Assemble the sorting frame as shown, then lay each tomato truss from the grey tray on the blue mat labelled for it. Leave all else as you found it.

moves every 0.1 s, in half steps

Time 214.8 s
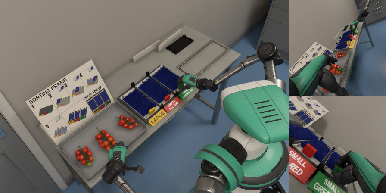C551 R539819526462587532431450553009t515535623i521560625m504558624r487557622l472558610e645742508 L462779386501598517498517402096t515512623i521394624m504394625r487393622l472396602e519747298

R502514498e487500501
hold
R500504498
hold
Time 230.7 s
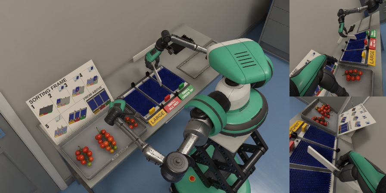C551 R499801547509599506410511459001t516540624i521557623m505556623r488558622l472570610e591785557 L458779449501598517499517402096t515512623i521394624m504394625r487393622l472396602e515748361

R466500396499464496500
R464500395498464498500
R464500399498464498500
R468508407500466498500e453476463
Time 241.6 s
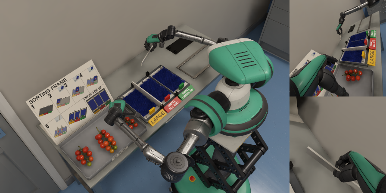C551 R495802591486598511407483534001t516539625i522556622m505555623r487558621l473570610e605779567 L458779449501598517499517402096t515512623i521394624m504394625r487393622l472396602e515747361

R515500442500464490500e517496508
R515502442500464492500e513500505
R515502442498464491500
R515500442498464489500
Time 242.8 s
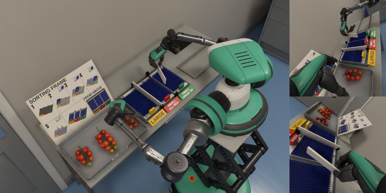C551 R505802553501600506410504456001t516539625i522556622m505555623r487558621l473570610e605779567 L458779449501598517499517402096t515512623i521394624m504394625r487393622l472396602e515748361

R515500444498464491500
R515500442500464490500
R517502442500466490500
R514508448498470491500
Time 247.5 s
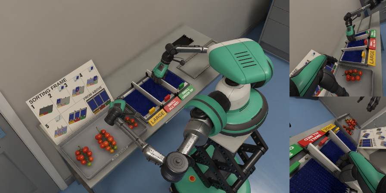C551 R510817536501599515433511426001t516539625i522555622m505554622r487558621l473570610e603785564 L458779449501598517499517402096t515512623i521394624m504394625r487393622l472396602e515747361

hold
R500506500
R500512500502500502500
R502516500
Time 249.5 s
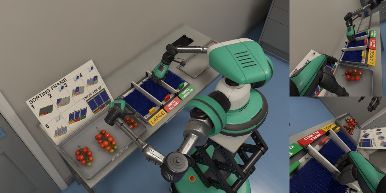C551 R510817536499599516433511426012t515533625i522560623m505558623r487562621l472570610e604786564 L458779449501598517499517402096t515512623i521394624m504394625r487393622l472396602e515747361

Rt500500499i499500501m500503501l500496499
Ri500499501l500497499
hold
hold
Rt500508500i500493498m500494498r500498500
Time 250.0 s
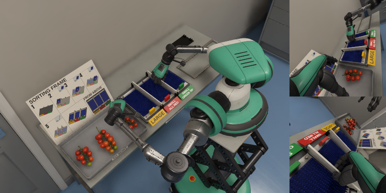C551 R510817536499599516433511426014t515532624i521561625m505561625r487562621l472565609e604785564 L458779449501598517499517402096t515512623i521394624m504394625r487393622l472396602e515747361

hold
Rt501509499i500493498m500494498
Rt502511497i500493497m500494498
Rt502515495m500494497
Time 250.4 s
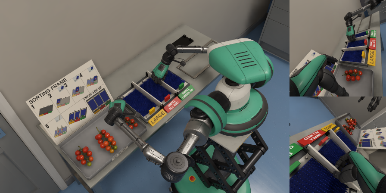C551 R510817536499599516433511426003t516538624i522556624m505555623r487560621l472565609e604785564 L458779449501598517499517402096t515512623i521394624m504394625r487393622l472396602e515747361

Rm500494497
Rt501515494m500493496
Rt501516494
Rt500516494
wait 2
R500504500
R500506500
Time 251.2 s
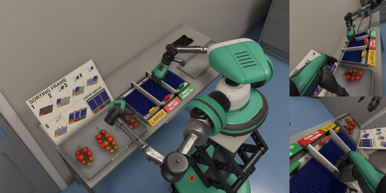C551 R510817536499599516433511426001t515539624i522556623m504554622r487560621l472565609e604786564 L458779449500598517499517402096t515512623i521394624m504394625r487393622l472396602e515747361

R500506500
hold
hold
R500506500t500504499i500497499m500497499 L498502502500502500500
Rt500501500i500500501m500500501 L495504503500506500500
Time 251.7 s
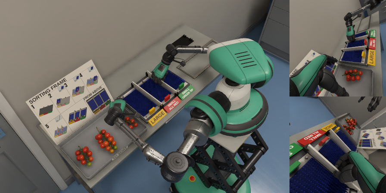C551 R510817536499599516433511426001t515539624i522555623m504554622r487560621l472565609e604786564 L458779449500598517498517402096t515512623i521394624m504394625r487393622l472396602e515748361

Rt500499500i500501500m500501500r500501500l500501500 L492506506498508500500
R502502500t500499500i500502500m500502500r500502500l500502500 L490508508498510502500
R502480500t500499499i500503499m500503499r500503500l500503500 L488506509498514502500
R502450500t500498499i500503500m500503500r500504500l500504500e492472508 L486506509496516501500
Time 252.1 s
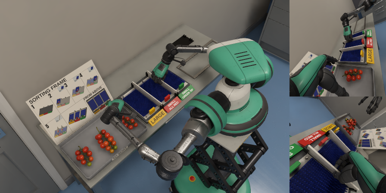C551 R510815536499599516433511426006t515536624i522558623m504557622r487562621l472567609e604785564 L456781450502599516488516402096t515512623i521394624m504394625r487393622l472396602e511749364

R502420498t500490499i500510501m500509501r500507500l500507500 L484508509495518503500
R510406502500502500500t500490500m500508502r500505500l500505500 L481510510497518503500
R538422521498510502500i499506501m500507502l501501500 L483510511498516502500
R568448544497520503500i499501501l501498500 L485510511496516501500
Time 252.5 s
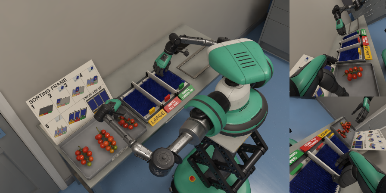C551 R516798539499599515429510430025t515527624i522567625m504566624r487568621l472572609e605778567 L452783452502599513475513404096t515512623i521394624m504394625r487393622l472396602e504752369

R587470557495524505500m500502501 L489508514495518503500
R595484561494524507500 L489508514497518503500
R595490561495526505500 L485508511498518502500
R591488558493526505500e618488504 L484510509496516501500
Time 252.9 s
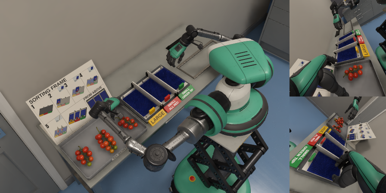C551 R536793552496599512417503445026t515526624i521567625m504567625r487568621l473570609e628778572 L449785455502599510462510408096t515512623i521394624m504394625r487393622l472396602e497755375

R590488555493526505500i500501500 L484510509496516501500
R592490554495526505500 L483508511496518501500
R592492556495526505500 L483508511497518503500
R593494558495524505500 L485512511497516503500
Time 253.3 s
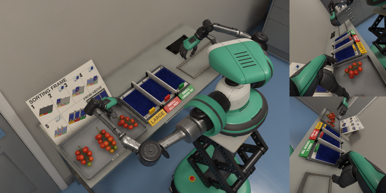C551 R555791565493599508408497462026t515526624i521568625m504567625r487568621l473570609e655773569 L445787457502600507450507413096t515512623i521394624m504394625r487393622l472396602e491759382

R594492556495524505500 L485512511495516503500
R593490558495526505500 L485510511496518501500
R593490558495526505500 L486510509496518501500
R595490559495526505500 L486510509498518502500
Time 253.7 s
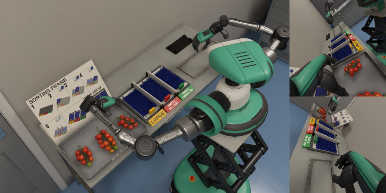C551 R575789577490599506402491480026t515526624i521568625m504567625r487568621l473570609e679755556 L442790459502600504439504421096t515512623i521394624m504394625r487393622l472396602e487762390

R596490557495526505500e559418421 L485510511497518503500
R598490555495524505500 L483510511495516503500
R596492555495524505500 L485510511496516501500
R594494556493526505500 L487508511498516502500
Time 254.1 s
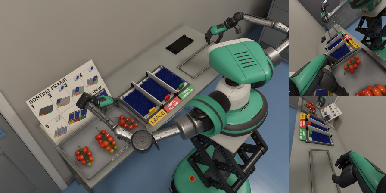C551 R596787590486599504401486500026t515526624i521568625m504567625r487568621l473570609e691741540 L438792461501600502429502429096t515512623i521394624m504394625r487393622l472396602e483763399

R590492555493526505500 L488506509498514502500
R584490552495524505500 L490506506496510501500
R567490540497518503500 L495504503498508502500
R545494527498512502500 L498502502
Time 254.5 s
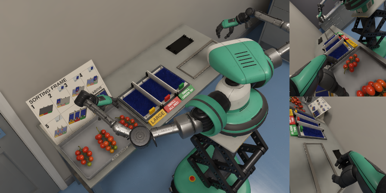C551 R612785600483599503403483516026t515526624i521568625m504567625r487568621l473570609e695739532 L436793462501600500424500435096t515512623i521394624m504394625r487393622l472396602e481763404

R522498513 L498500502500502502500
R505500503500502500500
hold
hold
hold
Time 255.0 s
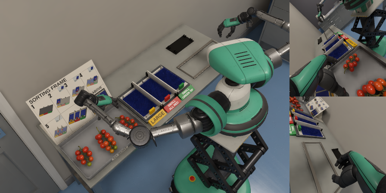C551 R614785601483598503403483518026t515526624i521568625m504567625r487568621l473570609e695739531 L436793462500600500424500435096t515512623i521394624m504394625r487393622l472396602e481763405

B500506500
B500516500
B500527499
R492494492500500498500 B499536499
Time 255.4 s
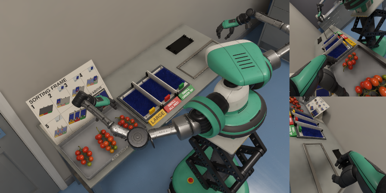C551 R611786599483598503403482518026t515526624i521568625m504567625r487568621l473570609e690739526 L434793460499600499424499435096t515512623i521394624m504394625r487393622l472396602e476763400

B499544499
B499549499
R500498500 B499552499
B498553499
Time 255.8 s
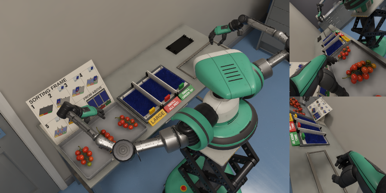C551 R595785582483599503403483518026t515526624i521568625m504567625r487568621l473570609e676739511 L417793444500600500424500435096t515512623i521394624m504394625r487393622l472396602e462763386

B499551498
B499546498
B499540499
B499531500
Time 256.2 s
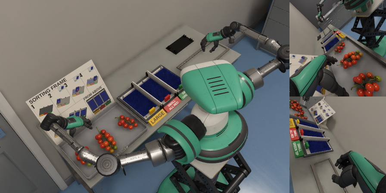C551 R581785567484599503403483519026t515526624i521568625m504567625r487568621l473570609e662739496 L402794429500600500424500436096t515512623i521394624m504394625r487393622l472396602e447763372

B500520500
B500509500
L505496505
hold
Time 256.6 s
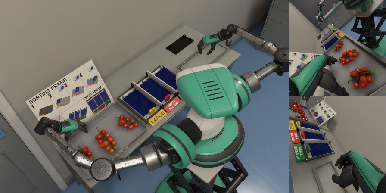C551 R578785563484599503403483519026t515526624i521568625m504567625r487568621l473570609e658739493 L399793426500600500424500436096t515512623i521394624m504394625r487393622l472396602e443763368

hold
hold
hold
hold
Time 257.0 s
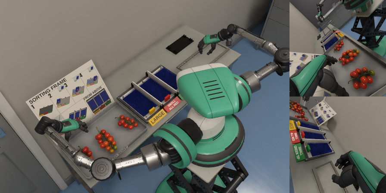C551 R578785563483599503403483519026t515526624i521568625m504567625r487568621l473570609e658739493 L399793426500600500424500436096t515512623i521394624m504394625r487393622l472396602e443763368

hold
hold
Li499500500m500505500r500501500
Li497500500m500529496r500518501l500505503
